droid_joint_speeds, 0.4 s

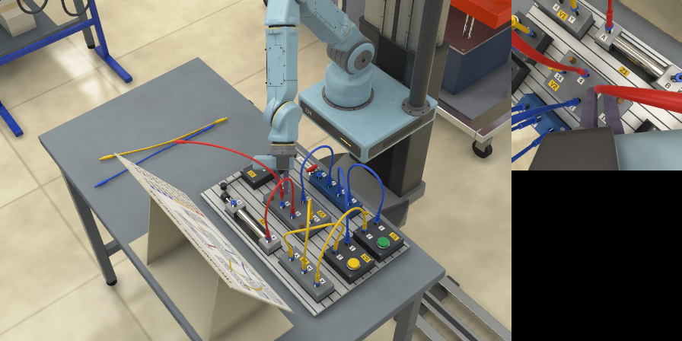R joints 3 32 36 117 7 0 -35, 540 276 103, 41 50 -76, 77 -64 -1, 9. Torso joints 455. Base. Camera 1201 1160 1398, -37 -56 -74, -80 60 -5

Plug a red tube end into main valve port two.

[-0.07, 0.04, -0.06, 0.02, 0.02, -0.10, 0.02, 1.00, 0.000, 0.000, 0.000, 0.000]
